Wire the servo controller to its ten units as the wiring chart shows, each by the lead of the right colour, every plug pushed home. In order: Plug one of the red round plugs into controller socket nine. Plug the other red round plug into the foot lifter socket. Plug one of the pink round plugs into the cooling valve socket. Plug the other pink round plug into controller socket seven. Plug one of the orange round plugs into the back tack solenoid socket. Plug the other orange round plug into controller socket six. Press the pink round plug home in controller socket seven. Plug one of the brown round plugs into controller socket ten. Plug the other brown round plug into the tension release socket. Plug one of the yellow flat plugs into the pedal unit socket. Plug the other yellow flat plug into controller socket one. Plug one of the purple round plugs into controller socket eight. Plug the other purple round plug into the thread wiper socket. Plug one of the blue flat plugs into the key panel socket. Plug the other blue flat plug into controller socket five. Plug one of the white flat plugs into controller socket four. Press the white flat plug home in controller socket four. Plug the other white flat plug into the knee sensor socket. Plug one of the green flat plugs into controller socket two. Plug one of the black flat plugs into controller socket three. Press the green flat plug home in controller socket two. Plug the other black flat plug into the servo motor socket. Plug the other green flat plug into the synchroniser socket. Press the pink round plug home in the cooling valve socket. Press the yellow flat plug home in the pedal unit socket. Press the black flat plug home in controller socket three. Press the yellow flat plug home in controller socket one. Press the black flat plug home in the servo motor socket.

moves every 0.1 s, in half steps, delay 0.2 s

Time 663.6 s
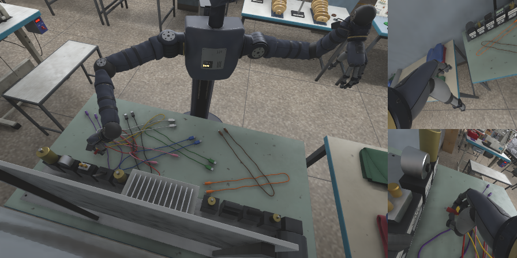C555 R394706356488597477412500547002t518534606i519557607m507545563r490543556l478542551e405640431 L661620409500600500495500600096t515512623i521394624m504394625r487393622l472396602e672635479

R487500501
R487500501500498500500
R489500503
R489500503
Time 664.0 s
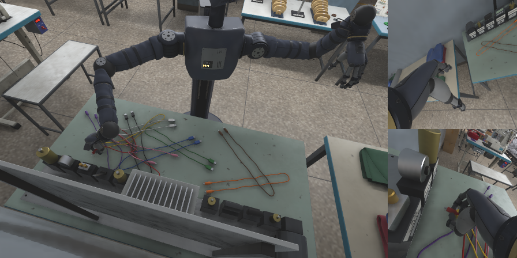C555 R391706357488597477412500547002t518534606i519557607m507545563r490543556l478542551e405639432 L661620409500600500495500600096t515512623i521394624m504394625r487393622l472396602e672635479

R489500503
R489500503500498500500
R486500503
R487500504
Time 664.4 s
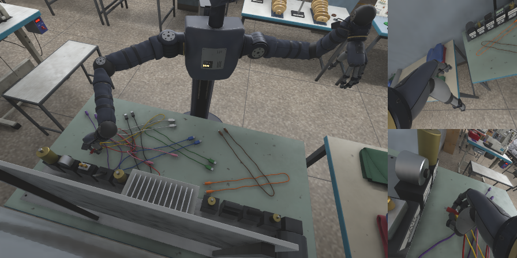C555 R389707357488597477411500547002t518534606i519557607m507545563r490543556l478542551e404639433 L661620409500600500495500600096t515512623i521394624m504394625r487393622l472396602e672635479

R487500504
R489500503
R489500500500498500500
R489500500
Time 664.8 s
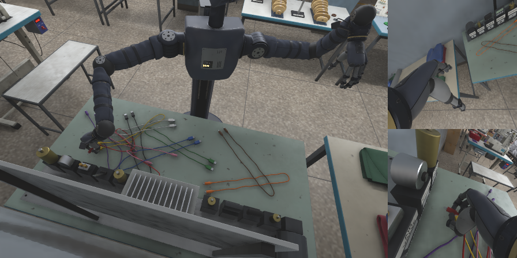C555 R386707358488597477411500546002t518534606i519557607m507545563r490543556l478542551e404639434 L661620409500600500495500600096t515512623i521394624m504394625r487393622l472396602e672635479

R489500503
R489500503
R487500501
R487500501500498500500
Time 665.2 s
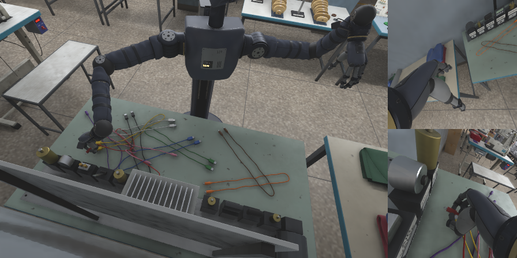C555 R384707358488597477411500545002t518534606i519557607m507545563r490543556l478542551e403639435 L661620409500600500495500600096t515512623i521394624m504394625r487393622l472396602e672635479

R489500503
R489500503
R489500503
R487500501
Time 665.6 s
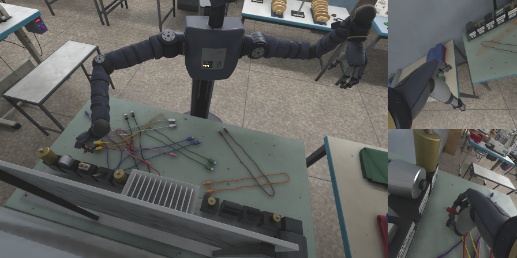C555 R381707358488597477410500544002t518534606i519557607m507545563r490543556l478542551e403639435 L661620409500600500495500600096t515512623i521394624m504394625r487393622l472396602e672635479

R489500500500498500500
R489500503
R489502503
R489502503
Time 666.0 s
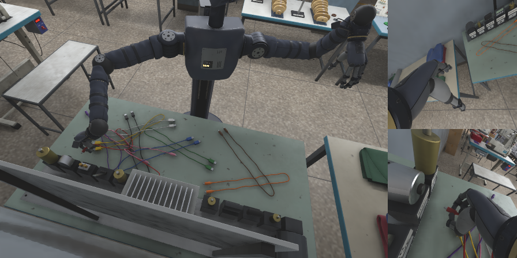C555 R379707359489597477410500544002t518534606i519557607m507545563r490543556l478542551e402639436 L661620409500600500495500600096t515512623i521394624m504394625r487393622l472396602e672635479

R487500501
R487500501500498500500
R489500503
R487502504
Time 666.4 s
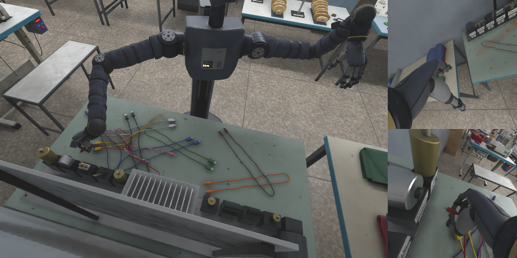C555 R376707359489597477410500543002t518534606i519557607m507545563r490543556l478542551e402638437 L661620409500600500495500600096t515512623i521394624m504394625r487393622l472396602e672635479

R489500503
R489500503
R489500500500498500500
R490500501
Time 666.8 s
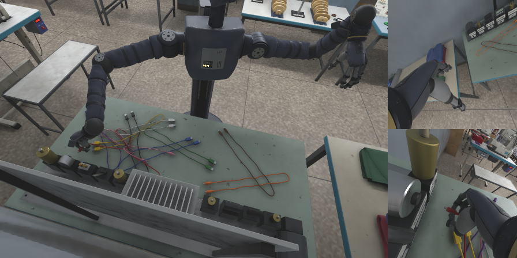C555 R374707360489597477410500543002t518534606i519557607m507545563r490543556l478542551e402638437 L661620409500600500495500600096t515512623i521394624m504394625r487393622l472396602e672635479

R490500501
R489500503
R489500503
R489500503499498499500
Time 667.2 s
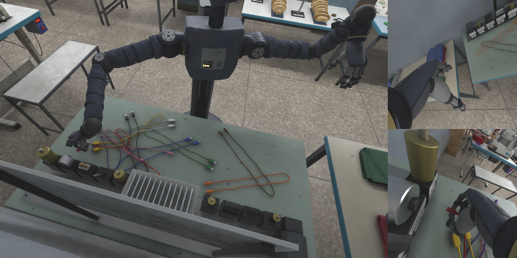C555 R372707360489597477409500542002t518534606i519557607m507545563r490543556l478542551e402638438 L661620409500600500495500600096t515512623i521394624m504394625r487393622l472396602e672635479

R489500503
R486500503
R487500501
R487500501500498500500
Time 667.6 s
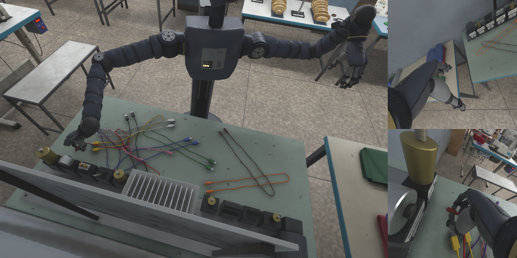C555 R370707360490597476409500541002t518534606i519557607m507545563r490543556l478542551e401638439 L661620409500600500495500600096t515512623i521394624m504394625r487393622l472396602e672635479

R489500503
R487500504
R489502503
R487502501
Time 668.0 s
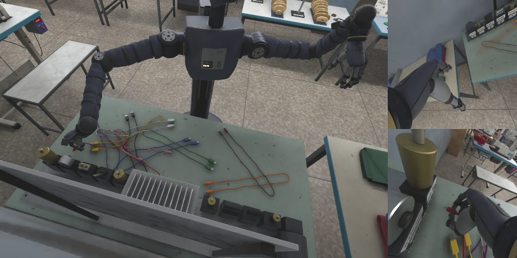C555 R367707361490597476409500541002t518534606i519557607m507545563r490543556l478542551e401638439 L661620409500600500495500600096t515512623i521394624m504394625r487393622l472396602e672635479

R487500501500498500500
R487500501
R489500503
R489500503
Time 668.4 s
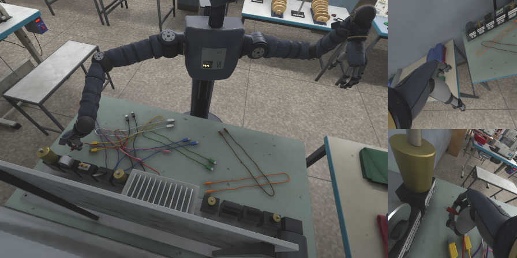C555 R364707361490597476408500540002t518534606i519557607m507545563r490543556l478542551e401638440 L661620409500600500495500600096t515512623i521394624m504394625r487393622l472396602e672635479

R489500503500498500500
R489500503
R489500503
R487500501
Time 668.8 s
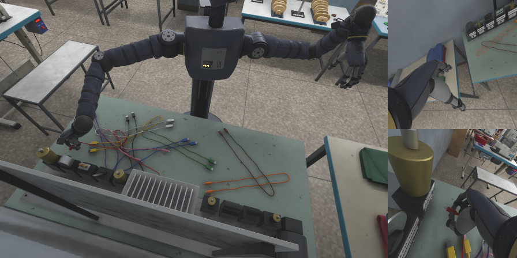C555 R362707362490597476408500539002t519534606i519557607m507545563r490543556l478542551e401638440 L661620409500600500495500600096t515512623i521394624m504394625r487393622l472396602e672635479

R487500501
R489500503500498500500
R489500503
R489500503
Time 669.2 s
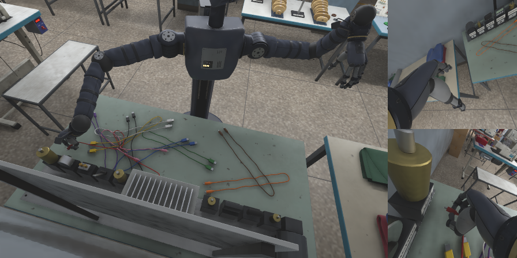C555 R360707362490597476408500539002t519534606i519557607m507545563r490543556l478542551e400638441 L661620409500600500495500600096t515512623i521394624m504394625r487393622l472396602e672635479

R489500503
R487500504
R487500504500498500500
R490502501t499509496i501493497
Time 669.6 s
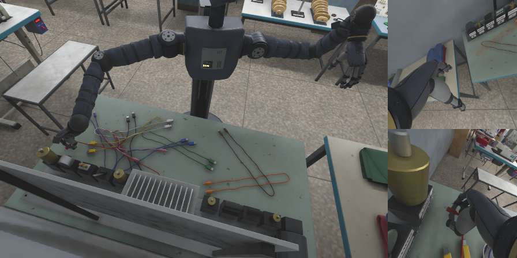C555 R357707363490597476408500538002t519534606i519557607m507545563r490543556l478542551e400638441 L661620409500600500495500600096t515512623i521394624m504394625r487393622l472396602e672635479

hold
R500500500
hold
hold
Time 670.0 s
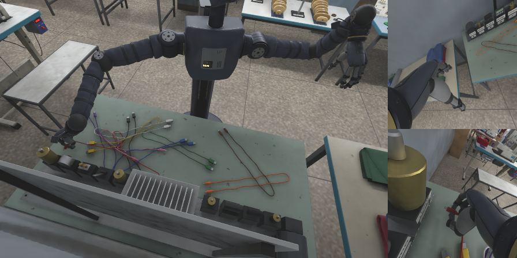C555 R356707363491597476407500538002t518534606i518557608m507545563r490543556l478542551e400638441 L661620409500600500495500600096t515512623i521394624m504394625r487393622l472396602e672635479

hold
R500500497499498501500
R503500494499496501500
R504500493497494500500
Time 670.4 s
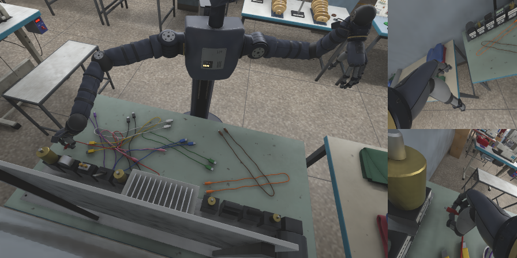C555 R356707363490597476407500538002t518534606i518557608m507545563r490543556l478542551e400638441 L661620409500600500495500600096t515512623i521394624m504394625r487393622l472396602e672635479

R506500492496492501500
R506502489496488501500
R506502486494486500500
R507500484493486501500
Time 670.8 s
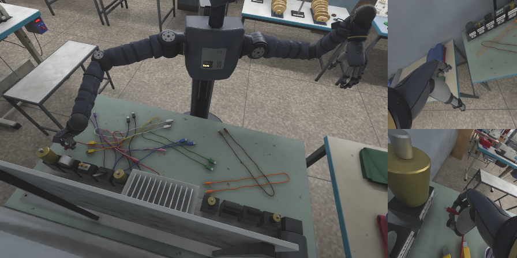C555 R357707361491596473406500533002t518534606i518557608m507545563r490543556l478542551e400638442 L661620409500600500495500600096t515512623i521394624m504394625r487393622l472396602e672635479

R507500484493488501500
R507500484493488501500
R507500484493488501500
R504500487496490501500
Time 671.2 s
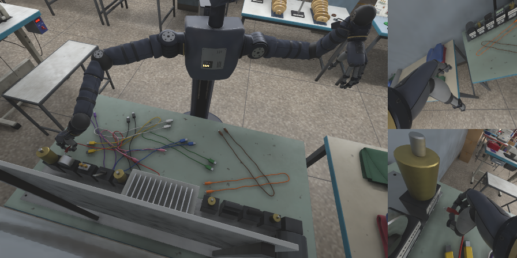C555 R359708358493594468403501524002t517534606i518557608m507545563r490543556l478542551e399638443 L661620409500600500495500600096t515512623i521394624m504394625r487393622l472396602e672635479

R500500489499494501500
R499500490499496501500e501494493
R499500493
hold
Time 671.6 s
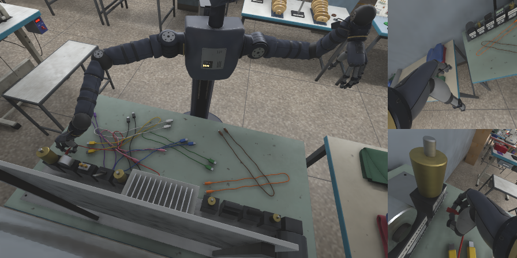C555 R359708355494594465402500517002t517534606i518557608m507545563r490543556l478542551e399637443 L661620409500600500495500600096t515512623i521394624m504394625r487393622l472396602e672635479

hold
hold
hold
hold
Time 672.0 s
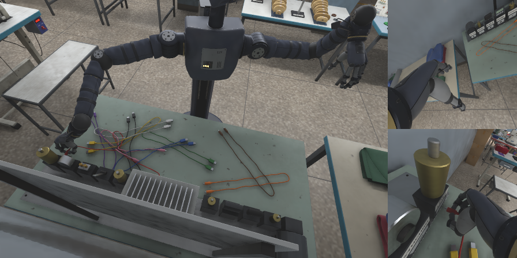C555 R359707354494593465401500517002t517534606i518557608m507545563r490543556l478542551e400637443 L661620409500600500495500600096t515512623i521394624m504394625r487393622l472396602e672635479

hold
hold
hold
hold
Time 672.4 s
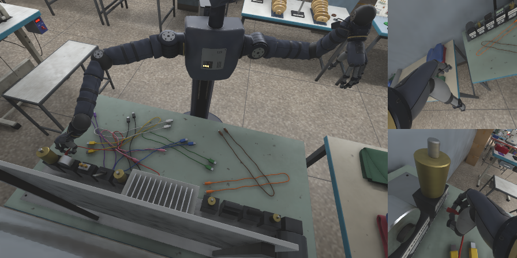C555 R359708354494593465401500517002t517534606i518557608m507545563r490543556l478542551e400637443 L661620409500600500495500600096t515512623i521394624m504394625r487393622l472396602e672635479

hold
R501498499500502500500
R500498497500504500500
R499498496499504499500
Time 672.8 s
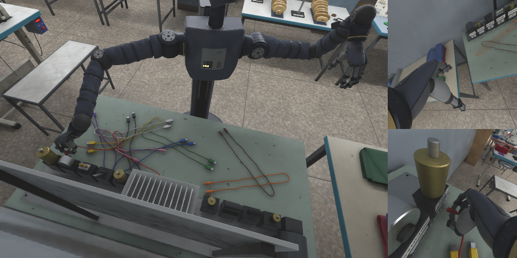C555 R359707354494593465402500518002t517534606i518557608m507545563r490543556l478542551e400637442 L661620409500600500495500600096t515512623i521394624m504394625r487393622l472396602e672635479

R499498496499506499500
R499498496500506500500
R500498497500504500500
R500498497500504500500
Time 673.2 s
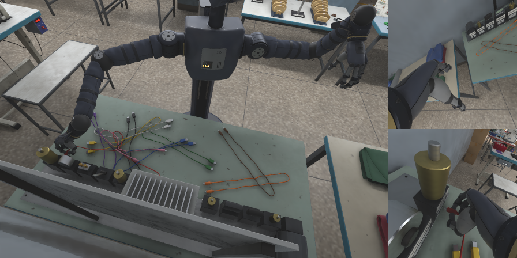C555 R359707353493593465402500521002t517535606i518557608m507545563r490543556l478542551e400638441 L661620409500600500495500600096t515512623i521394624m504394625r487393622l472396602e672635479

hold
R500500497500502500500
R499500499
hold
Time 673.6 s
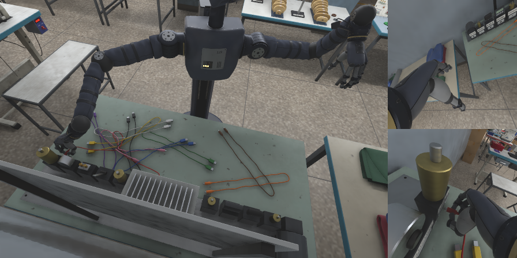C555 R359707353492593465403501524002t517535606i518557608m507545563r490543556l478542551e401638440 L661620409500600500495500600096t515512623i521394624m504394625r487393622l472396602e672635479

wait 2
R500500500499500501500
R499500499
R499502499499500501500
R499502499
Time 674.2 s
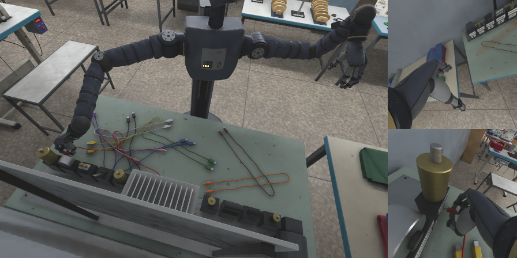C555 R359707352491593464403500524002t517535606i518557608m507545563r490543556l478542551e401638440 L661620409500600500495500600096t515512623i521394624m504394625r487393622l472396602e672635479

R499500499497500500500
R499500496
hold
R500500497
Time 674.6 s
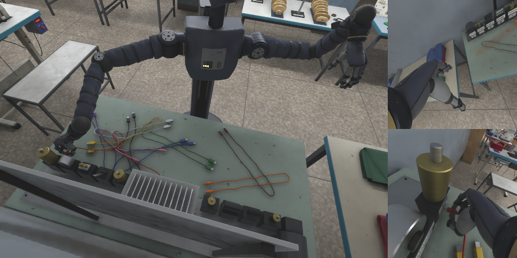C555 R359707352491592463403500524002t517535606i518557608m507545563r490543556l478542551e401638439 L661620409500600500495500600096t515512623i521394624m504394625r487393622l472396602e672635479

R499500496
hold
R499498496t502508496i502492495
Rt502510495i502490494
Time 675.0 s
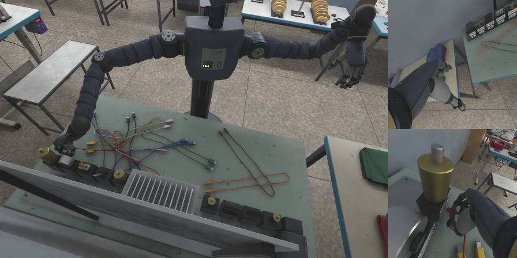C555 R358707351491592463403500524001t517535606i518557608m507545563r490543556l478542551e401638439 L661620409500600500495500600096t515512623i521394624m504394625r487393622l472396602e672635479

R499500493t502512494i502489493
R501500499t503514493i503487492
hold
hold
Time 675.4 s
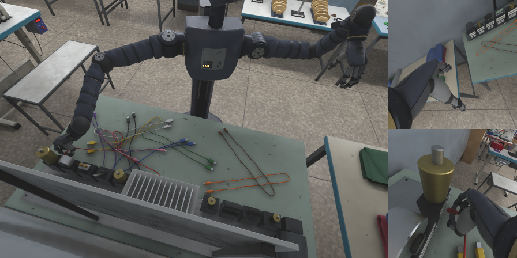C555 R358707351491592463403500524001t517535606i518557607m507545563r490543556l478542551e401638439 L661620409500600500495500600096t515512623i521394624m504394625r487393622l472396602e672635479

hold
hold
hold
Rt502515492i503486492
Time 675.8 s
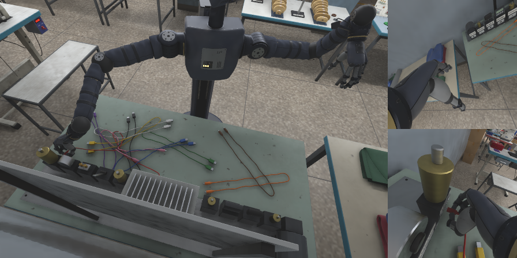C555 R359707351491592463403500524001t518535606i519556607m507545563r490543556l478542551e401638439 L661620409500600500495500600096t515512623i521394624m504394625r487393622l472396602e672635479

Rt502517490i503484490
Rt503518490i504484489
hold
hold
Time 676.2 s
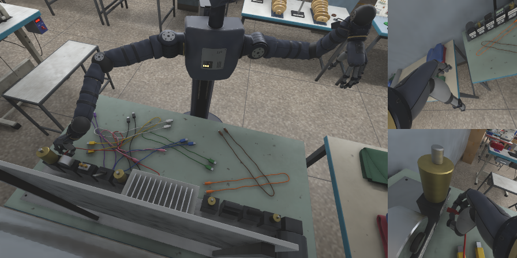C555 R358707351491592463403500524001t517535605i519556607m507545563r490543556l478542551e401638439 L661620409500600500495500600096t515512623i521394624m504394625r487393622l472396602e672635479

hold
hold
hold
hold
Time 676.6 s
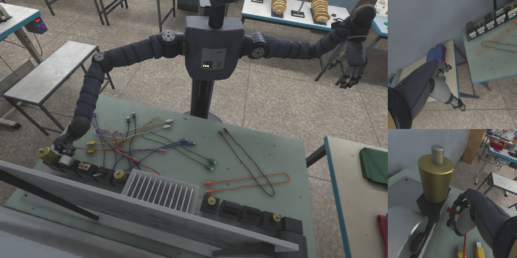C555 R359707351491592463403500524000t518535605i519556607m507545563r490543556l478542551e401638439 L661620409500600500495500600096t515512623i521394624m504394625r487393622l472396602e672635479

hold
R499500499
hold
R500500497
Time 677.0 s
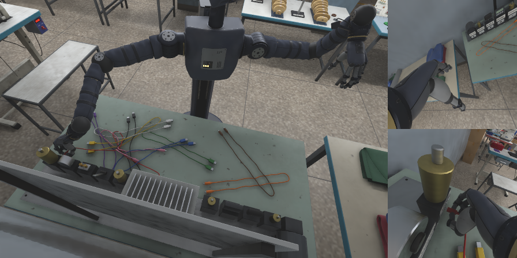C555 R359707351491592463403500524000t518535605i519556607m507545563r490543556l478542551e401638439 L661620409500600500495500600096t515512623i521394624m504394625r487393622l472396602e672635479

hold
R500500494
hold
hold
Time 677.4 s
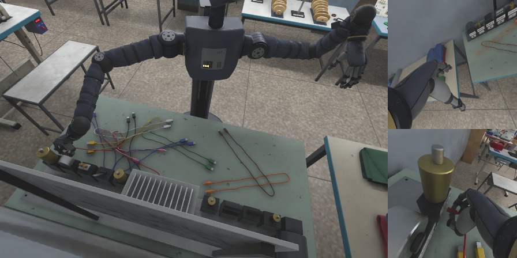C555 R358707351491592463403500524000t518535605i519556607m507545563r490543556l478542551e401638439 L661620409500600500495500600096t515512623i521394624m504394625r487393622l472396602e672635479

hold
hold
R501502499
hold
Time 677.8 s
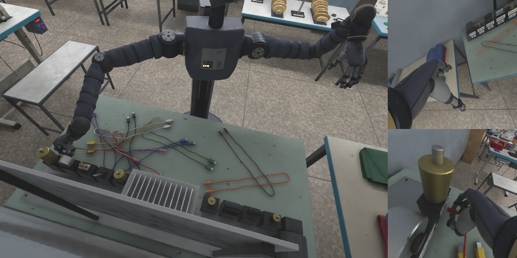C555 R358707351491592463403500524000t517535605i519556607m507545563r490543556l478542551e401638439 L661620409500600500495500600096t515512623i521394624m504394625r487393622l472396602e672635479

R501498499
R500496500
R499498499
R499500496
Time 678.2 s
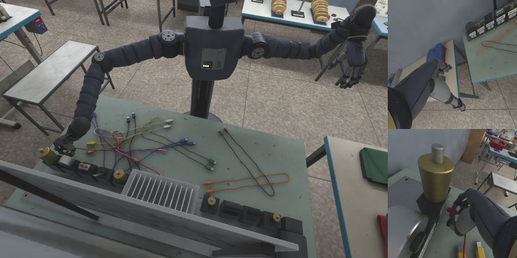C555 R359707351491592463403500524000t518535605i519556607m507545563r490543556l478542551e401638439 L661620409500600500495500600096t515512623i521394624m504394625r487393622l472396602e672635479

Rt502515492i503485491
Rt503517490i504484489
R499500496
R499500499
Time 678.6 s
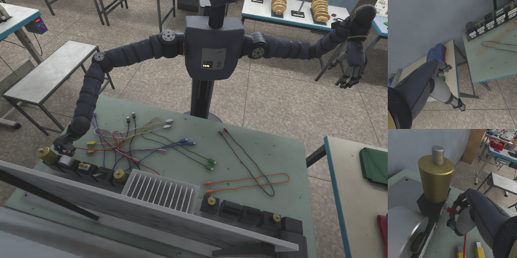C555 R359707351491592463403500524001t517535605i519556607m507545563r490543556l478542551e401638439 L661620409500600500495500600096t515512623i521394624m504394625r487393622l472396602e672635479

R497502500
hold
R499502501
R499504501
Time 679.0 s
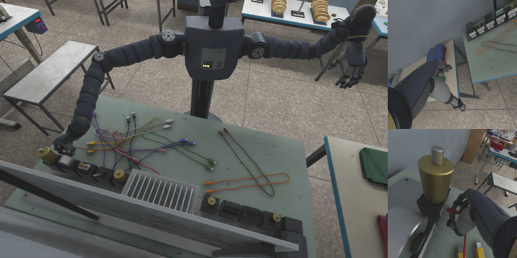C555 R358707351491592463403500524000t517535605i519556607m507545563r490543556l478542551e401638439 L661620409500600500495500600096t515512623i521394624m504394625r487393622l472396602e672635479

R499504499
R499502496t502513494i503488493r499500499
Rt502510496i502490495m500500499
R499498496t502512494i502488493
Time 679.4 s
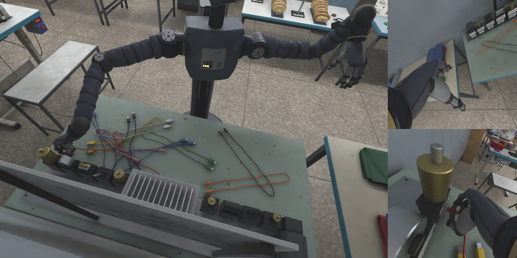C555 R358707351491592463403500524000t518535605i519556607m507545563r490543556l478542551e401638439 L661620409500600500495500600096t515512623i521394624m504394625r487393622l472396602e672635479

Rt502514493i503487492
R503502497t503516491i502485490m500500501
R507502496t503518490i501483489
R506502497i503484489
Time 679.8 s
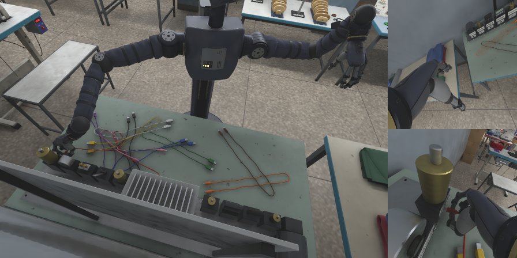C555 R358707352491592463403500524001t517535606i520556607m507545562r489543555l478542550e401638439 L661620409500600500495500600096t515512623i521394624m504394625r487393622l472396602e672635479

R506500500
R503498500
R499500499
R496500496t502513494i502487493m500500499
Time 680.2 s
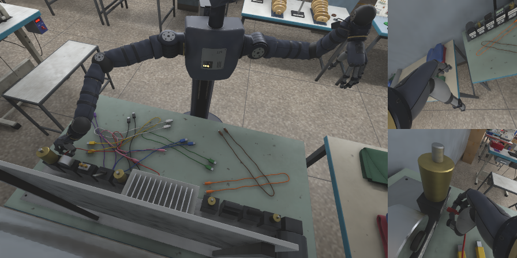C555 R359707351491592463403500524000t518535605i519557607m507545563r489543555l478541550e401638439 L661620409500600500495500600096t515512623i521394624m504394625r487393622l472396602e672635479

Rt502510495i501490494l500501500
Rt503512494i502488493
Rt503514493i503487492
R499502496t503516491i503485490
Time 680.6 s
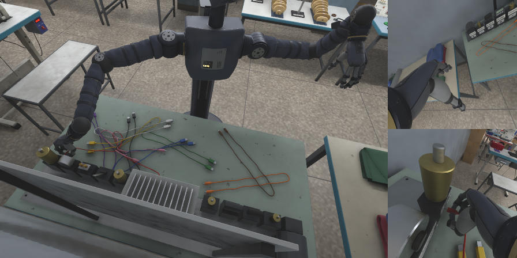C555 R359707351491592463403500524001t517535606i519556607m507545562r489543555l478542550e401638439 L661620409500600500495500600096t515512623i521394624m504394625r487393622l472396602e672635479

R499502493t504518490i504484489m500500501
hold
R499500493
hold
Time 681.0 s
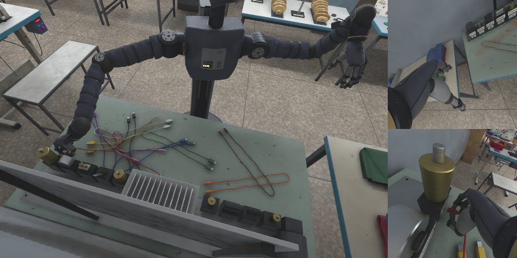C555 R359707351491592463403500524000t517535605i519556607m507545562r489543555l478542550e401639438 L661620409500600500495500600096t515512623i521394624m504394625r487393622l472396602e672635479

R499500490499498501500
hold
R500502489497498500500
R500502489497498500500
